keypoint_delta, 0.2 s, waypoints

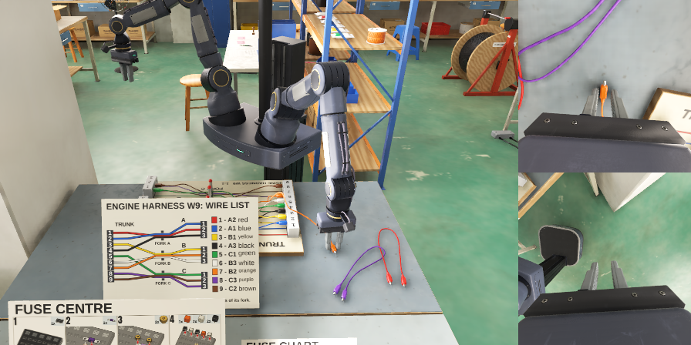R -570 547 1677, 0 100 0, -88 0 48, 23. L 235 859 954, 0 100 1, -99 0 -12, 22. Base. Camera 878, 0 52 85, 100 0 0

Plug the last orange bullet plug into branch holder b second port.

R500500500 L501506501500501498500501499 B500500500
